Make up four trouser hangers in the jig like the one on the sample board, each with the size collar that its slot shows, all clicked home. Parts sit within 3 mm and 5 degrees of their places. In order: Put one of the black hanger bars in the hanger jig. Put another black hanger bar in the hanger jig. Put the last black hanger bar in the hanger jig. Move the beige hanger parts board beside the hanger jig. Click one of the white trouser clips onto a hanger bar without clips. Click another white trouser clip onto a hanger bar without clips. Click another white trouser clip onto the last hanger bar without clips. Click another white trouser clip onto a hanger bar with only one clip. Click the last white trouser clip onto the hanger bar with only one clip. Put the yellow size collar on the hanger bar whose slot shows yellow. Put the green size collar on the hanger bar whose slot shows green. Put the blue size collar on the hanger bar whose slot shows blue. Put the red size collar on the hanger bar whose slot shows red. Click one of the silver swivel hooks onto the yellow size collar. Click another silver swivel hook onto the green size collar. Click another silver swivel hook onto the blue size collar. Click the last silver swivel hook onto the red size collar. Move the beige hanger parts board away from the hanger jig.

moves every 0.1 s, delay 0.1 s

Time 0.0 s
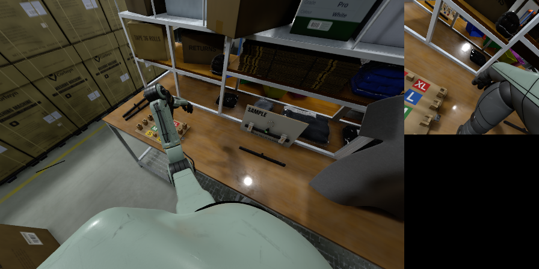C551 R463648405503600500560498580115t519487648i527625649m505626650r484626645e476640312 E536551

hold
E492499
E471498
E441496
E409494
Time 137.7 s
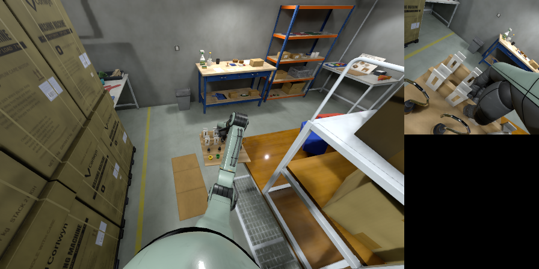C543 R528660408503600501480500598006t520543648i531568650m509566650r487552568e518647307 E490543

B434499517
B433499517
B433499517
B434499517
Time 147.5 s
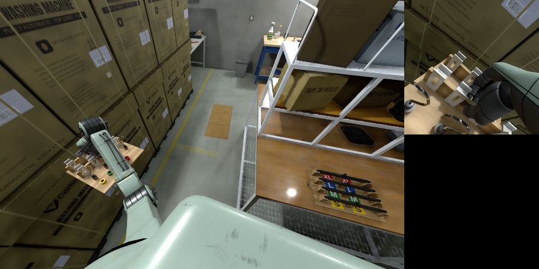C549 R364658351501600503406500534006t520543648i531568650m509566650r487552568e441645290 E431549

B477500509
B470500511
B463500514
B456500518
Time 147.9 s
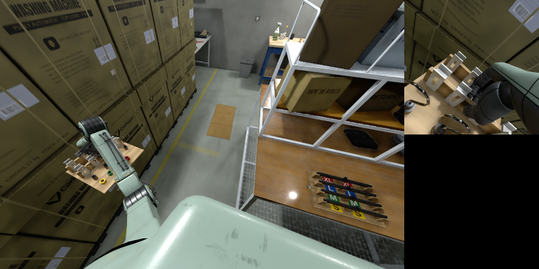C549 R364658352501600503406500534006t520543648i531568650m509566650r487552568e443645290 E431549

B451500522
R501497498 B447499526
B443499529
B440499530
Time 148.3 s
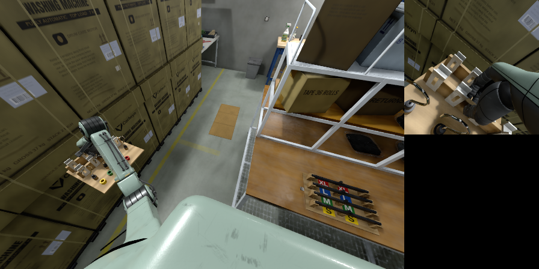C549 R363658351501600503406500534006t520543648i531568650m509566650r487552568e444645289 E431549

Rt502533486 B440499531
B440499532
B440499531
B443499531
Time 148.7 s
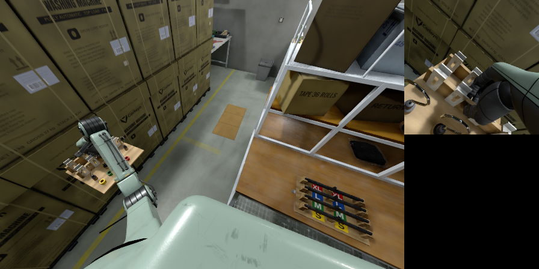C549 R363658351501600503406500534006t520543649i531568650m509566650r487552568e443645289 E431549

B447499529
B451499526
B456499523
B462499520
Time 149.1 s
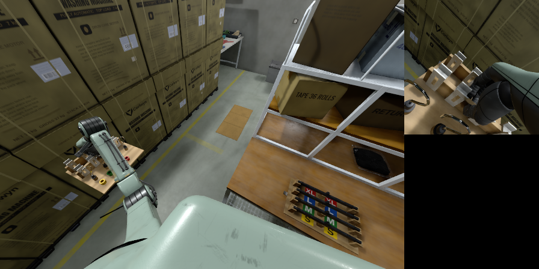C549 R363658351501600503406499534006t520543649i531568650m509566650r487552568e442645290 E431549

B469500516
R500498501 B477500512
B486500509
R498499501 B494500505
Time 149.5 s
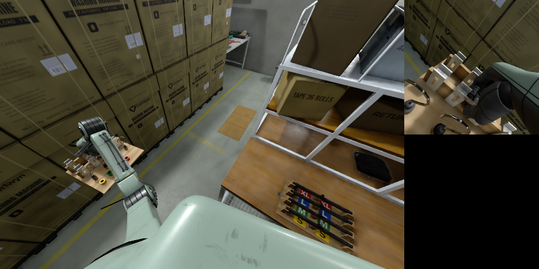C549 R363658351500600503406499534006t520543649i531568650m509566650r487552568e440645291 E431549

B497500499
B494500491
B489500482
B483500473
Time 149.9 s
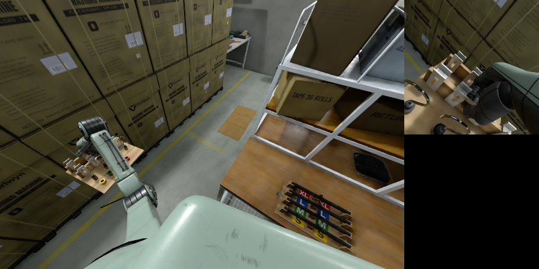C549 R364659351501600503406500534006t520543649i531568650m509566650r487552568e444645291 E431549

R506494500 B478501464
B475501456
B471501452
B467502447
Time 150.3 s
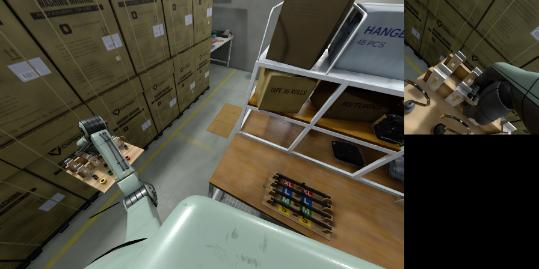C549 R364658352501600503406500534006t520543649i531568650m509566650r487552568e443645292 E431549

R501497499 B465502441
B463502439
R503496499 B461502437
B460503435
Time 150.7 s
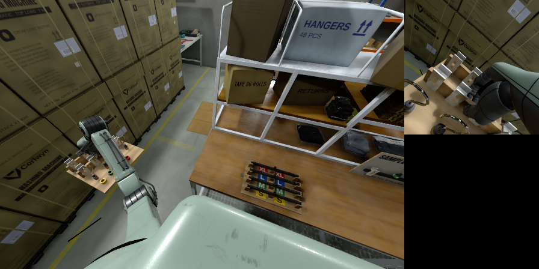C549 R364658352501600503406500534006t520543649i531568650m509566650r487552568e445645292 E431549

B460503435
B461503438
B463502441
B465502444
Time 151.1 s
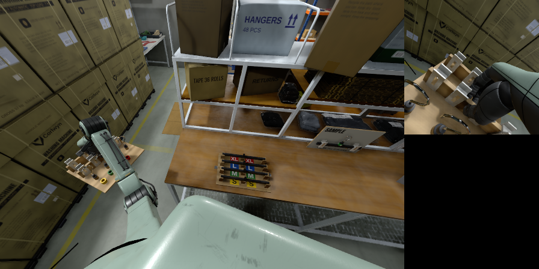C549 R364658352501600503406500534006t520543649i531568650m509566650r487552568e444645292 E431549

R499498498 B467502447
B470502452
B474501459
B479501467
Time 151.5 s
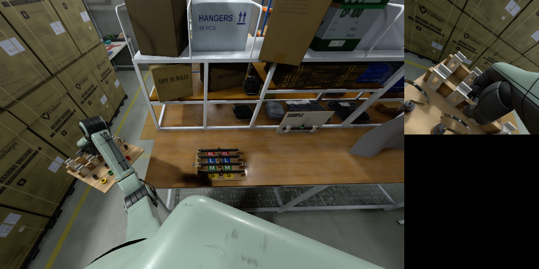C549 R364658352500600503406499534006t520543649i531568650m509566650r487552568e443645292 E431549

R498498498 B483501473
B488501480
R498498499 B494501489
R498498499
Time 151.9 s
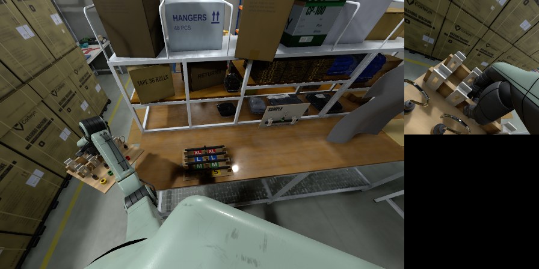C549 R364658352500600503406499534006t520543649i531568650m509566650r487552568e441645291 E431549

hold
R499498499
hold
hold
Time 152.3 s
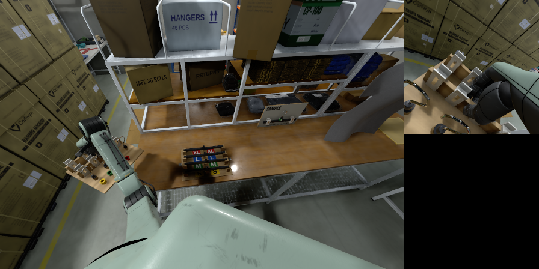C549 R364658351501600503406500534006t520543649i531568650m509566650r487552568e441645291 E431549

hold
hold
hold
R504501502 B500500500
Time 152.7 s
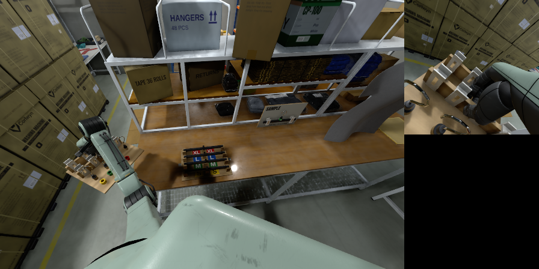C549 R363658351501600503406500534006t520543649i531568650m509566650r487552568e441645291 E431549

R510504505500501500500
R516509508500503500500
R519513510500505500500
R521517511501509499500
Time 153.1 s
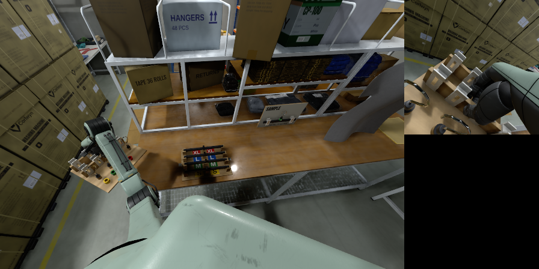C549 R368662354501600503407499537006t520543649i531568650m509566650r487552568e445648290 E431549

R521519511501512499500
R520518510501513500500
R519516510501513500500
R519516509501513499500
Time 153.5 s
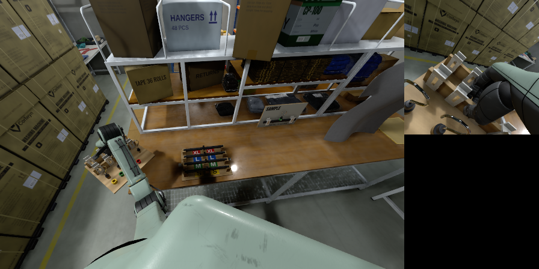C549 R377671360501600504415499553006t520543649i531568650m509566650r487552568e451653286 E431549

R519517509501514499500
R519517510501514499500
R520517510501513499500
R519517510501513499500
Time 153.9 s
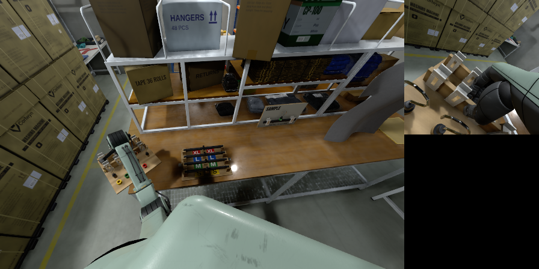C549 R385680364503600504428500570006t520543649i531568650m509566650r487552568e455657282 E431549

R518518509501514499500
R518517509501514500500
R518517509501513500500
R517517509501513499500
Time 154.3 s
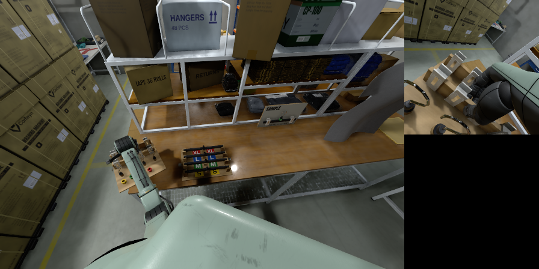C549 R394689369504600504445499583006t520543649i531568650m509566650r487552568e459660279 E431549

R517519508501514499500
R517520509501514499500
R517520510500514499500
R518520510501513499500
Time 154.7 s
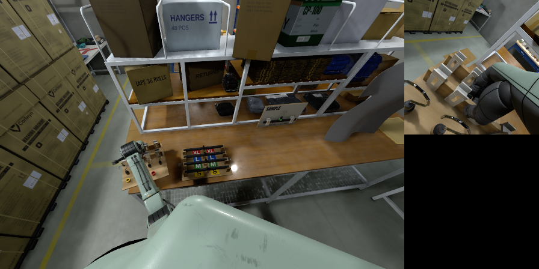C549 R401699374506600504464499593006t520543649i531568650m509566650r487552568e461661277 E431549

R518522509501512499500
R516522507501509500500
R513520506501505500500
R508516504
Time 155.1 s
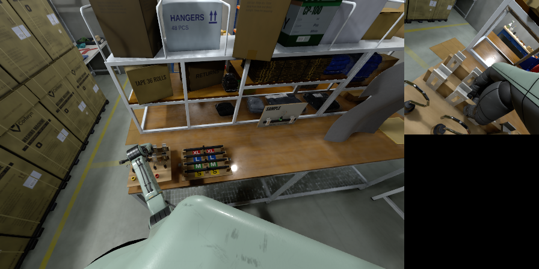C549 R408710378507600503479498598006t520543649i531568650m509566650r487552568e463662276 E431549

R504511503500501500500
R502505501
hold
hold
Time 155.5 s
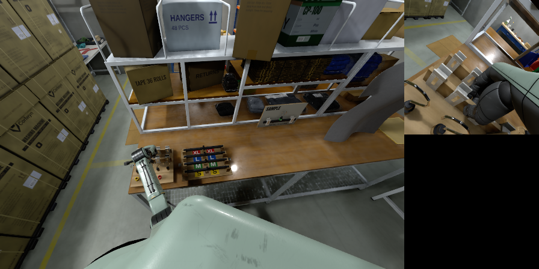C549 R410715379507600503481498598006t520543649i530568650m509566650r487552568e463662276 E431549

hold
hold
hold
R500496501
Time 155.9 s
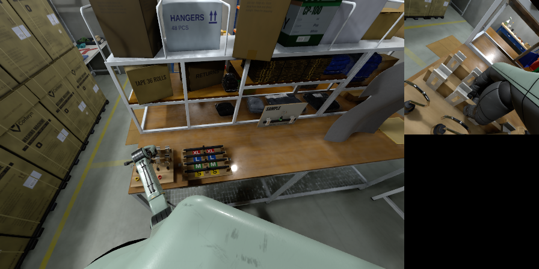C549 R410715379507600503481498598006t520543649i530568650m509566650r487552568e463662276 E431549

hold
hold
hold
R499501499500501499500
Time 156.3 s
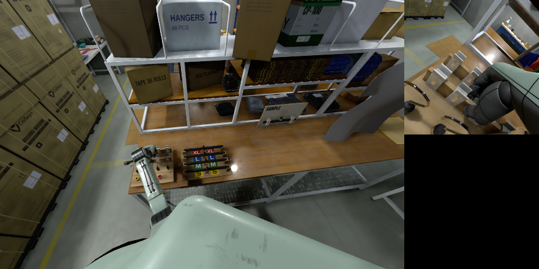C549 R410714380507600503481498598006t520543649i530568650m509566650r487552568e463662276 E431549

R497505498499501498500
R497506498
R499506499
R501505498
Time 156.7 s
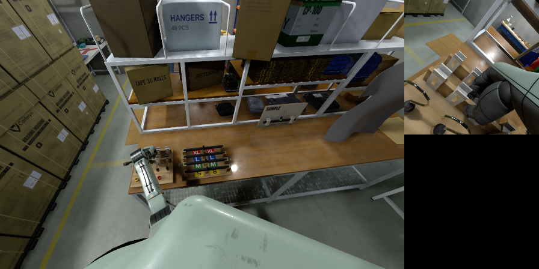C549 R409717379509600502482500598006t520543649i530568650m509566650r487552568e462662277 E431549

R501503498
R501501499
R500500500
R500500499
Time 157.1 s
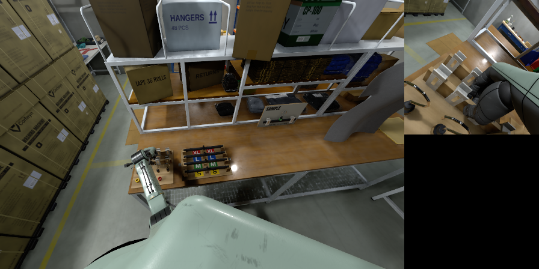C549 R409720379509600502482499598006t520543649i530568650m509566650r487552568e462662276 E431549

R500500499
hold
R500500499
hold
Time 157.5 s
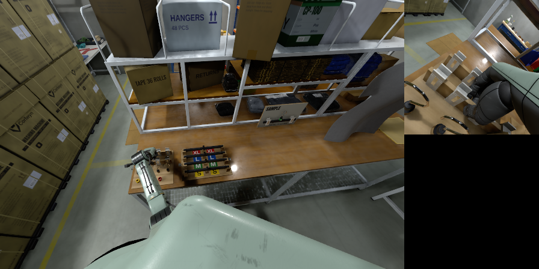C549 R409720379508600502482499598006t520543649i530568650m509566650r487552568e462662276 E431549

hold
Rt501517494i499493497m499491496
R500499499t500499500i500499500m500499500
Ri500501500m500501500
hold
R500499499t500500499i500501500m500501500
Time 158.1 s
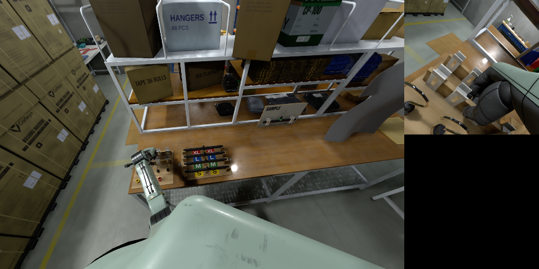C549 R409720379509600502482499598010t520540649i531570650m509568650r487552568e462662276 E431549

Ri500501500
Rt500496500i500505500m500505500r500500501
R500494500t500492500i500510500m499511499r500498505
R500482500t500491500i500511500m499513499r500499506
R498471500t500493500i500508500r500499506
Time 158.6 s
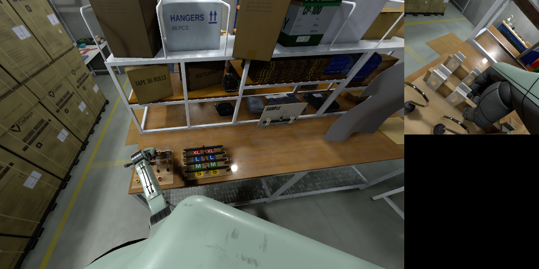C549 R409718379509600502482499598023t520535648i531577650m508576650r487551571e462662276 E431549

R493463499500501501500i500503500r500499506
R479464498500502502500r500498505
R462473498499503503500r500498504
R454486497499504503500
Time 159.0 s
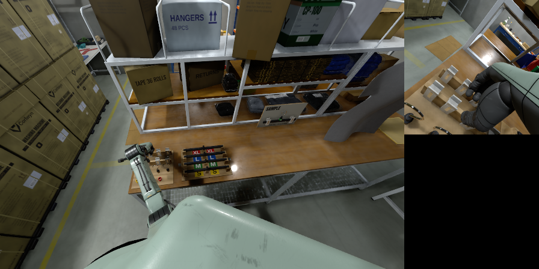C549 R402703378506600503484498599034t519530648i531582650m508583649r487549578e456659280 E431549

R458500496499504503500
R470510496
R485515498500501502500
R496512499
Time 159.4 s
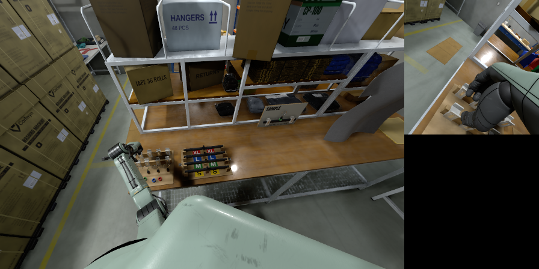C549 R387704377503600501488499599034t519530648i531582650m508583649r487548579e450655282 E431549

R500506499
hold
hold
hold
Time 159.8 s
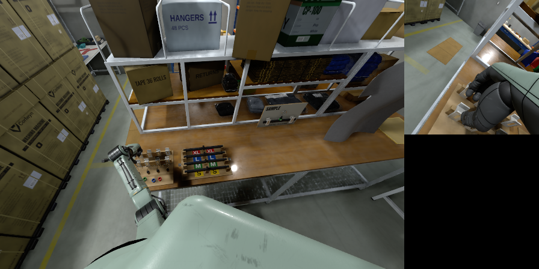C549 R386706377502600501489499599034t519530648i531582650m508583649r487548579e450656281 E431549

hold
R500507499t500501500i500498500m500499500
R500515498501501500500t500505500i500495500m500496500
R501518497
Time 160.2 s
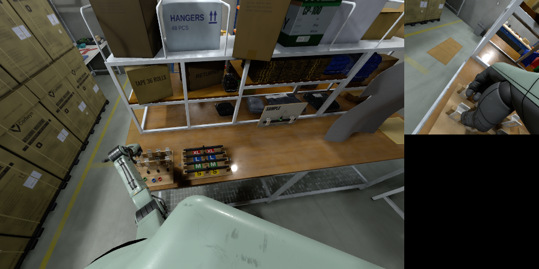C549 R386709377502600501489499599033t519530648i531581650m508582649r487548579e450656281 E431549

R501516497t500504500i500495500m500496500
R501510498t500500501i500495500m500496500
R501503500t500498500i500495500m500496500
Ri500495500m500496500
